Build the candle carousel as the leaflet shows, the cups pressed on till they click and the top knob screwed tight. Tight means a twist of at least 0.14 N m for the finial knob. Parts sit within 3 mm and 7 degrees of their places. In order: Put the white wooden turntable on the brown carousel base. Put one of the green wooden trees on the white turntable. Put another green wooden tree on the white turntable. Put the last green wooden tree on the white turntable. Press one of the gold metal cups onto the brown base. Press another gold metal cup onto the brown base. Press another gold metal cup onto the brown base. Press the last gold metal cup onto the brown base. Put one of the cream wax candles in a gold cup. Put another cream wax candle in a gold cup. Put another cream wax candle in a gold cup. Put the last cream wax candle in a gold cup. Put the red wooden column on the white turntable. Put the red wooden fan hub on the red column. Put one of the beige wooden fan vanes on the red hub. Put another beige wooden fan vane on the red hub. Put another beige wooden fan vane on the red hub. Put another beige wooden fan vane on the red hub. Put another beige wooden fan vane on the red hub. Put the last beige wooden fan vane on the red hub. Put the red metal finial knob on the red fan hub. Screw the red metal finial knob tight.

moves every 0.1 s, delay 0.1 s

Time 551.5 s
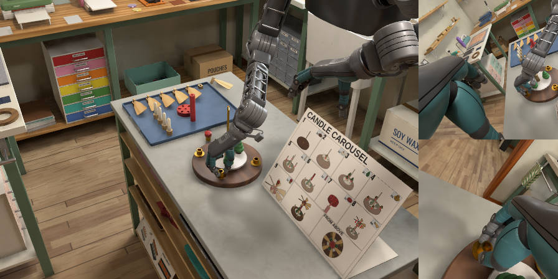C535 R507722518501600497402500478011t514533624i524558625m506559625r490543555e547654613 L560620457486598511577518438096t515512623i521394624m504394625r487393622e671566451

R501503500t501506498m500497499
R501500501
R501496501
Rt501508498i499496499m500496499
Rt500509498m500495498
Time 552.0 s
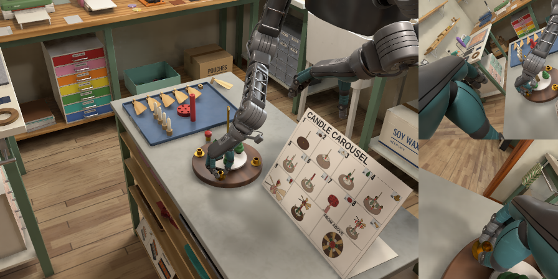C535 R507723518501600497402500478012t514533624i524559625m506559625r490543556e547654613 L560620457486598511577518438096t515512623i521394624m504394625r487393622e671566451

Rt500508498i499494498
Rt500507498
Rt500504499i499496499m500496499
R500499500t500502500i499499500m500499500
R500500500t500499500i500501500m500501500
Rt500497500i500503500m500503500
Rt500495500i500505500m500505500
R500498500t501489500i500512499m500512499r500498504
R500494500t501492500i500509499m500510499r500497506
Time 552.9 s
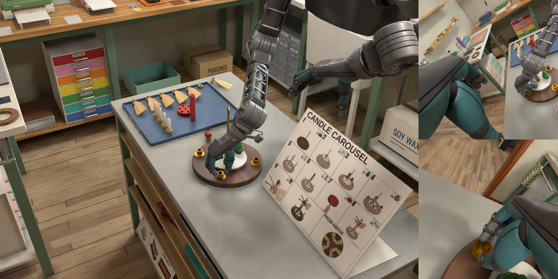C535 R507723518501600497402500478020t514529624i524564626m506564626r490543556e547654613 L561620457486598511577518438096t515512623i521394624m504394625r487393622e671566451

R499483501m500506500r500498507
R498469503t500502500i499498500m500498500r500499506
R496454508500499500500r500500504e489499515
R492445514501497500500t500502500
R482449526501495501500
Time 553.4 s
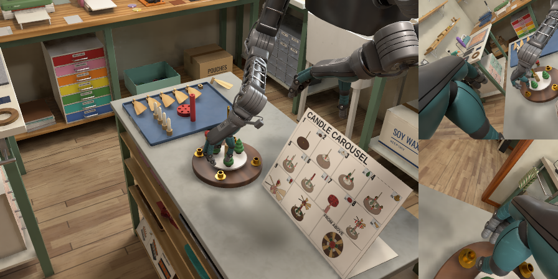C535 R506708520501600497403500477029t515525624i523569625m506569625r490540565e545654617 L561620457486598511577518439096t515512623i521394624m504394625r487393622e671566451

R474461538501495501500
R467478550501495501500
R464491555501494501500e482490555
R463500557501494501500e484486556
R463502556500495501500e487482554
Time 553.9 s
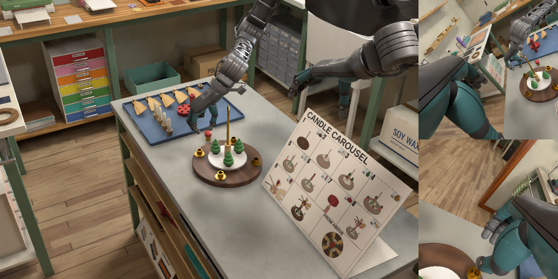C535 R491694542499600498405498468028t515525624i523568625m506568625r490540566e537651638 L561620457486598511577518439096t515512623i521394624m504394625r487393622e671566451

R464504554500495500500
R463504554500494501500
R462505556500494501500
R463507556500495501500
R465513553501496501500
